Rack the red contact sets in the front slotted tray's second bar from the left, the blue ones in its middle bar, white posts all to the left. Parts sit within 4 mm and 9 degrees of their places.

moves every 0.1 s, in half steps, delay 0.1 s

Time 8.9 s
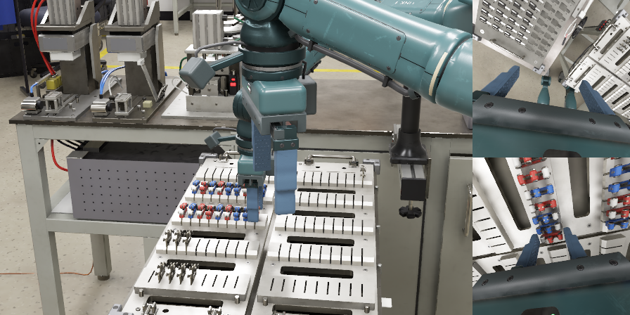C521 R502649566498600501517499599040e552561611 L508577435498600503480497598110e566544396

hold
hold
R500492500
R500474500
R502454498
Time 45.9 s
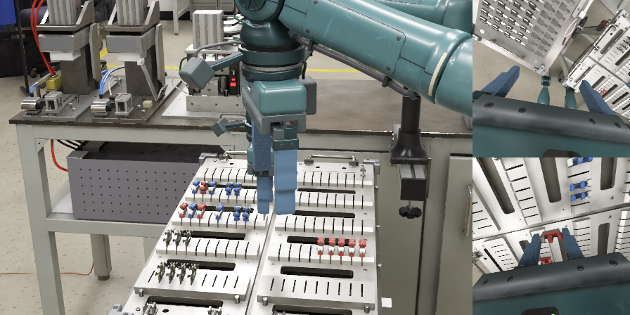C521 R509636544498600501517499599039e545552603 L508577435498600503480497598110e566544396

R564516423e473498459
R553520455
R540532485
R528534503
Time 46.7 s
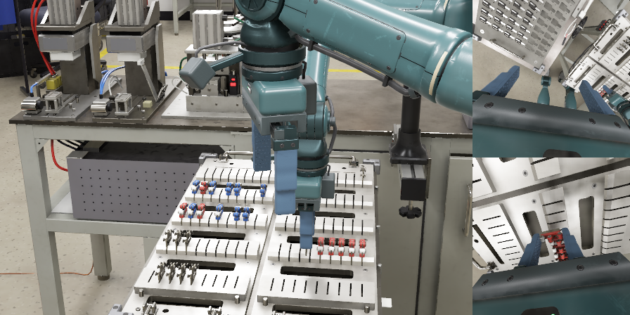C521 R524645531499600501517499599039e539555595 L508577435498600503480497598110e566544396

hold
R502504502
R506508502
R508508506
R508504508
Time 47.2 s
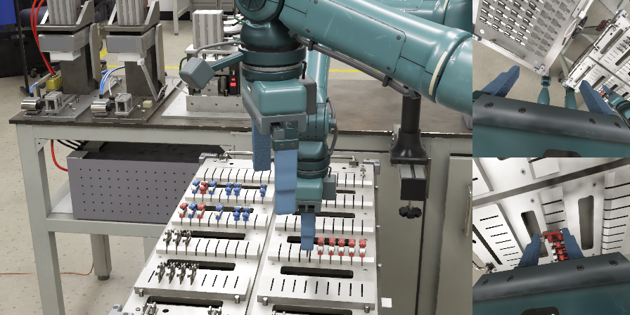C521 R525646531499600501517499599039e539555595 L508577435498600503480497598110e566544396

R508504510
R508504510
R506504508
R504502502
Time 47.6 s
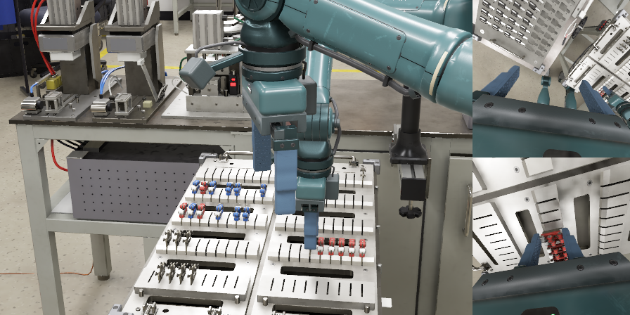C521 R526647533498600501517499599039e540556597 L508577435498600503480497598110e566544396

hold
hold
hold
hold
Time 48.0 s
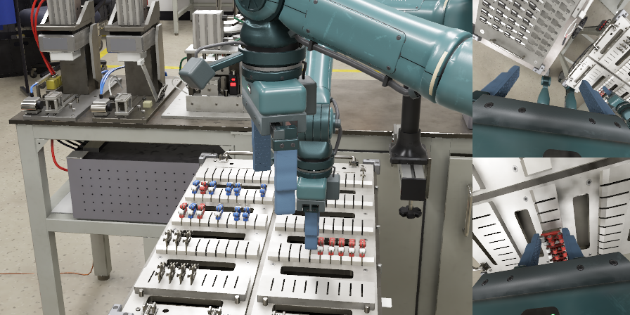C521 R527647533498600501517499599039e541556597 L508577435498600503480497598110e566544396

R498510500
R496518500
R496516500
R496508500500500502514
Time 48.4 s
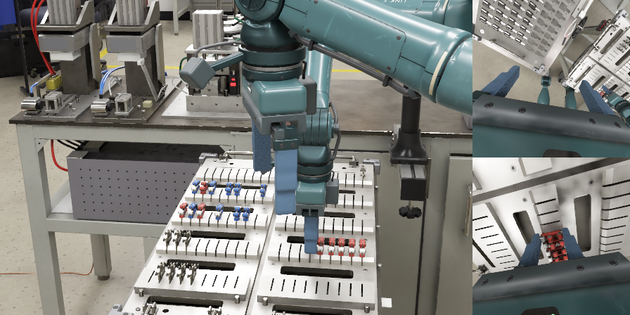C521 R526649533499600501517499599039e540557596 L508577435498600503480497598110e566544396

R496504502500500502511
hold
R500500500
R500496500
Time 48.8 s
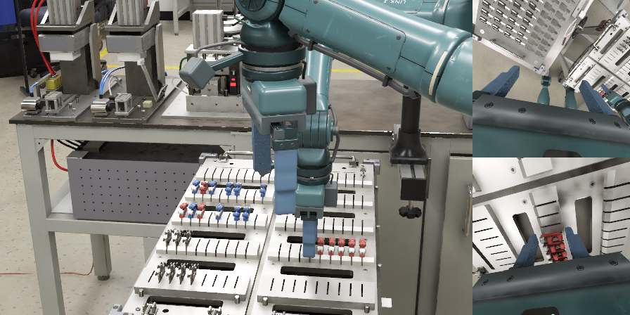C521 R526650533498600501517499599050e540557596 L508577435498600503480497598110e566544396

R500474498
R494452502
R475454521e514470518
R453470545
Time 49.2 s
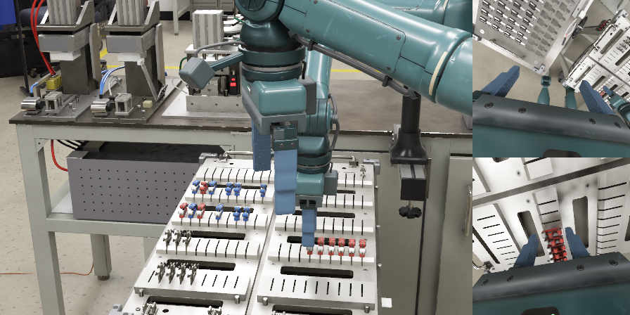C521 R525643534498600501517499599050e541555598 L508577435498600503480497598110e566544396

R426482568
R408488582
R400496586
R400502584
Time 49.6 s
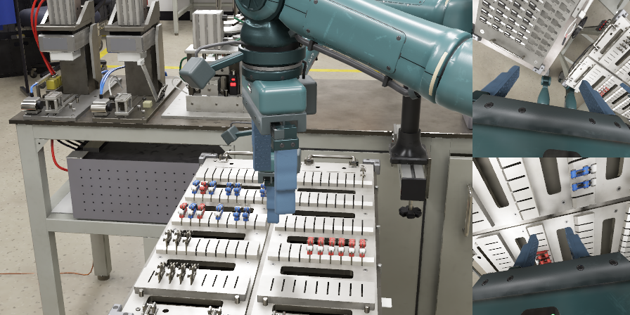C521 R508640549498600501517500599050e546552604 L508577435498600503480497598110e566544396

R398506582
R398508576
R411512558
R427518540
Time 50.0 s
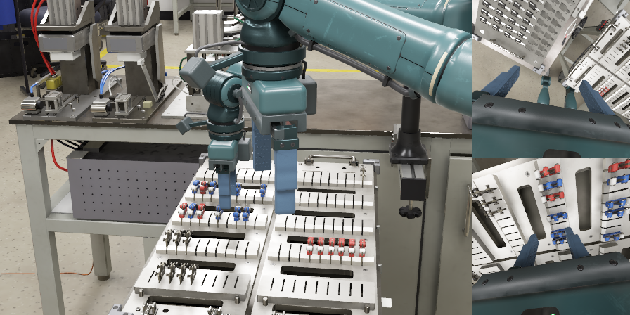C521 R487641566499600501517500599050e545555603 L508577435498600503480497598110e566544396

R449530523
R466538511
R480534504
R488520500
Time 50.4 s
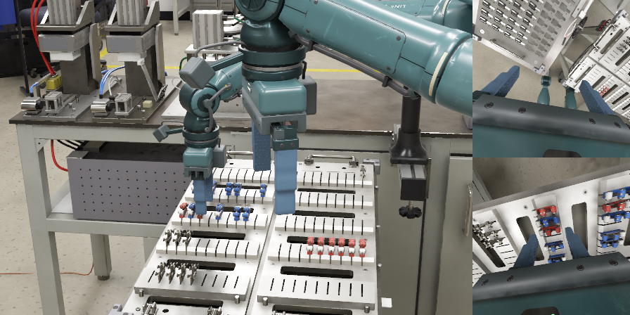C521 R477647570499600501517499599050e540561596 L508577435498600503480497598110e566544396

R494508498
hold
hold
hold
R500500500500500500460
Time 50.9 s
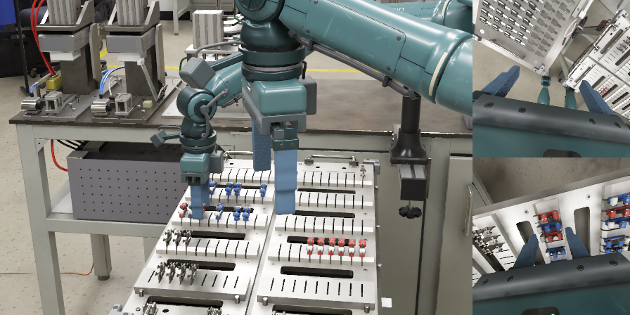C521 R476649570498600501517499599050e539563594 L508577435498600503480497598110e566544396

R500500500500500500460
R500500500500500500460
R502502500500500500460
hold
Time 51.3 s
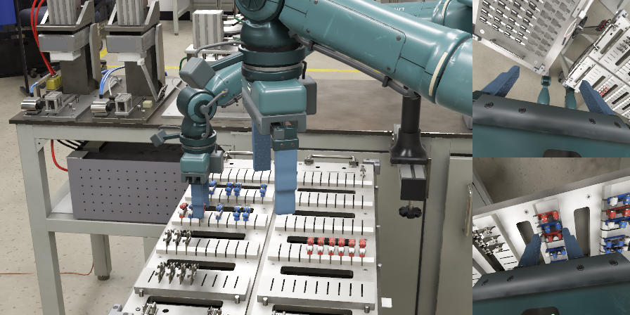C521 R476649570498600501517499599039e539563594 L508577435498600503480497598110e566544396

hold
R500492500
R500476500
R500456498e504470508
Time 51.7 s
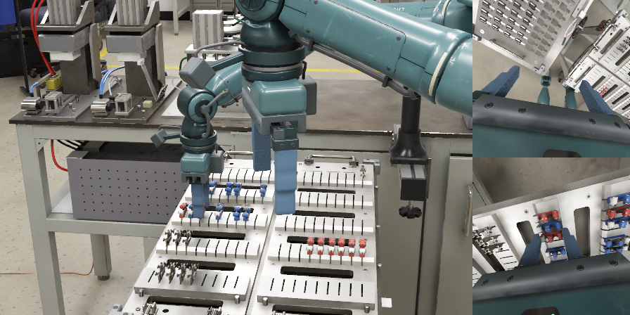C521 R476649570498600501517499599039e539563594 L508577435498600503480497598110e566544396

R500440496
R510444484
R529464463
R551482439
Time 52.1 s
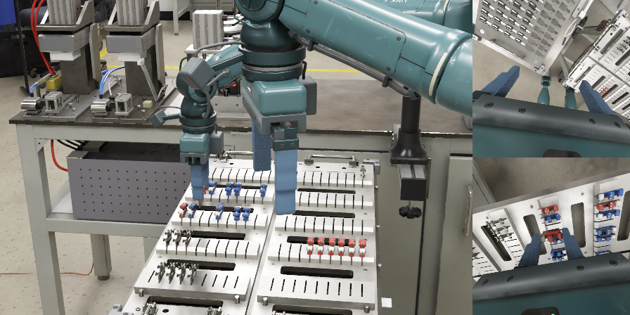C521 R477638569498600501517499599039e540556597 L508577435498600503480497598110e566544396

R568492420
R578496408
R580498406
R584502408e492484486
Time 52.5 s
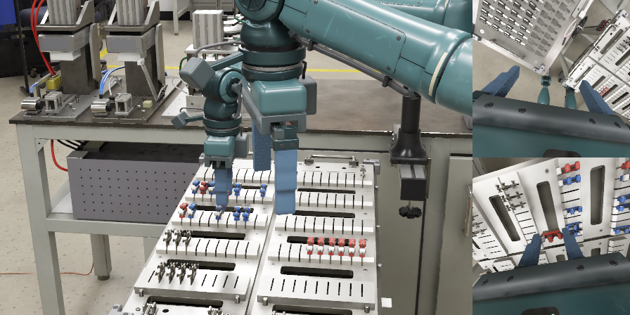C521 R490635553498600501517499599039e542552599 L508577435498600503480497598110e566544396

R590506412e487484476
R588510426e488494480
R577514448e492502488
R559522471e494506490
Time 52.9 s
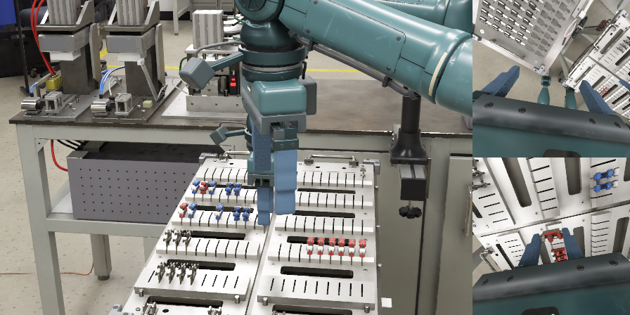C521 R509636534498600501517499599039e539550595 L508578435498600503480497598110e566544396

R544536493
R530536503
R518524504
R508512504
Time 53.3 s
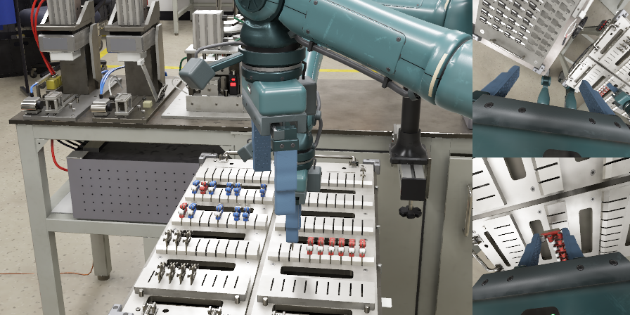C521 R519643531498600501517499599039e539552594 L508577435498600503480497598110e566544396

hold
hold
hold
R502504500
R504508502
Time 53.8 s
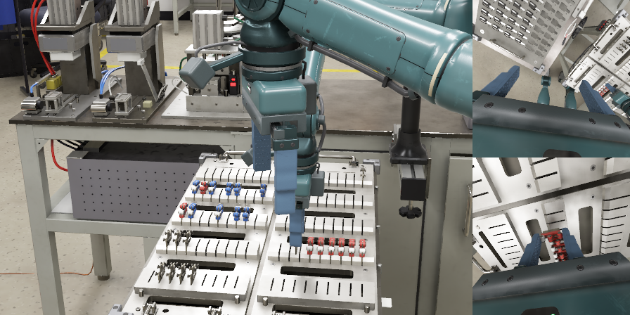C521 R520644532498600501517499599039e539553594 L508577435498600503480497598110e566544396

R508508504
R508506506
R508504508
R508506510
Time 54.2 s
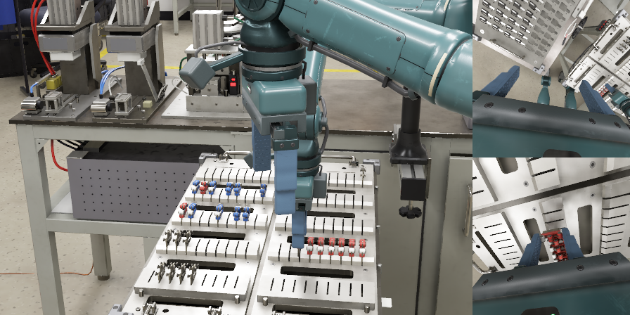C521 R521645532498600501517500599039e539554595 L508577435498600503480497598110e566544396

hold
hold
hold
R500508502
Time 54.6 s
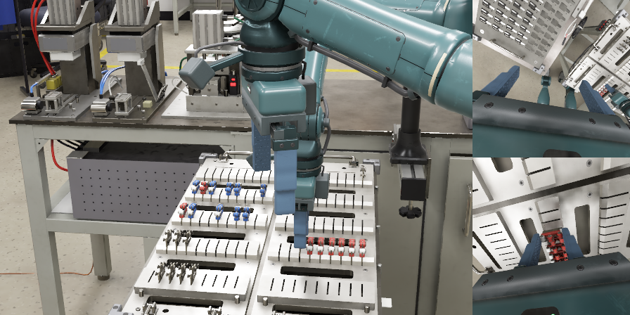C521 R522646534498600501517500599039e540554596 L508577435498600503480497598110e566544396

R498516504
R496516502
R496508500500500500514
R498502500500500500511
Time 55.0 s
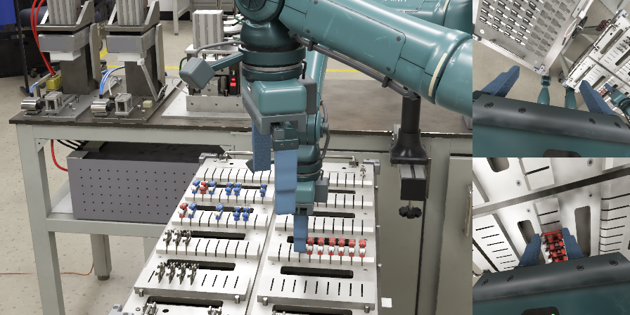C521 R522649534498600501517499599039e540555595 L508577435498600503480497598110e566544396

hold
hold
R500496500
R498478500
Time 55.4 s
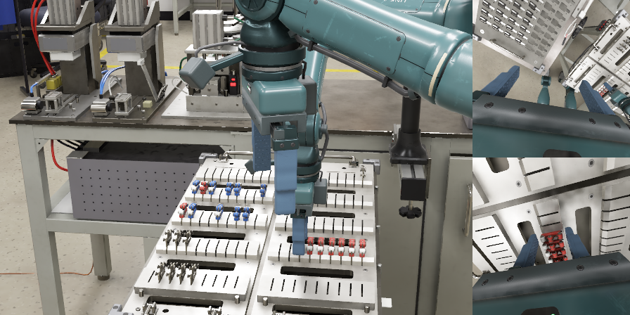C521 R522649534499600501517499599050e540555595 L508577435498600503480497598110e566544396

R496460504500496500500
R485462522500470500500
R473476541500442500500
R465488559500420500500e525490535
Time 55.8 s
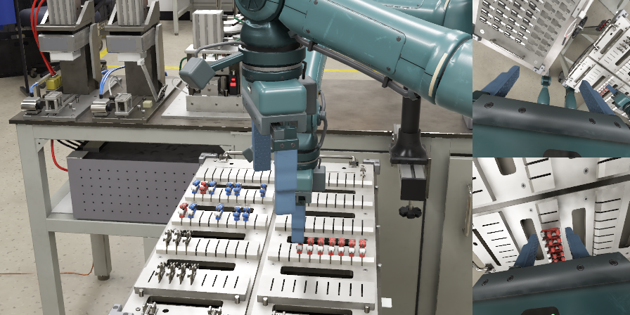C521 R520643536498600501508499600050e541552598 L508577435498600503480497598110e566544396

R460492571500406500500e529490539
R458494575500398500500e529496537
R456496575500396500500e527504533
R456496575500396500500e529520535
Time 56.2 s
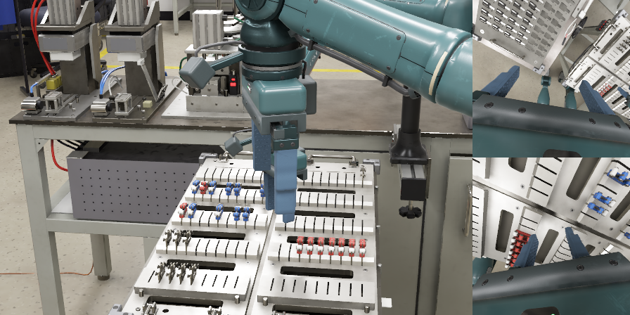C521 R512641550498600499446500584050e547551606 L508577435498600503480497598110e566544396

R458498575500396500500e527520531
R462500577500396500500e523508523
R458500575500396502500e518502516
R454498575500396502500e508504508
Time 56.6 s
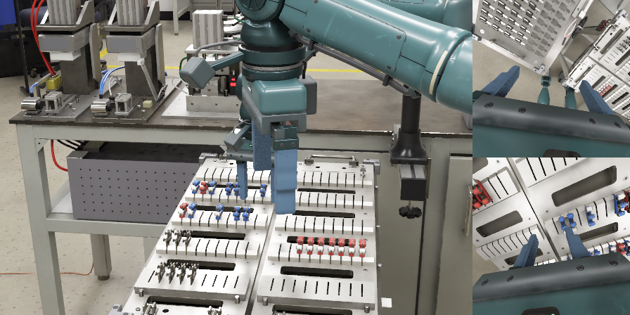C521 R502640567499600498403500523050e553554612 L508578435498600503480497598110e566544396

R454500575502398500500
R452506573502396500500
R450506569500396500500
R448506567500400500500
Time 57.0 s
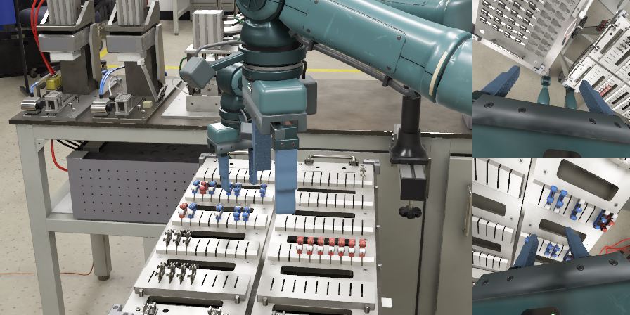C521 R492640582501600498413500450050e554555613 L508577435498600503480497598110e566544396

R450508565500404500500
R451510553500412502500
R455514539500428502500
R463528521502460500500
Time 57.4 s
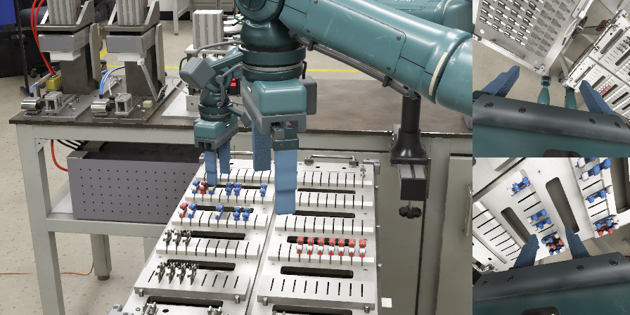C521 R481642595502600498466499406050e550559609 L508577435498600503480497598110e566544396

R472538509502486500500
R480532504
R488518500
R494508500
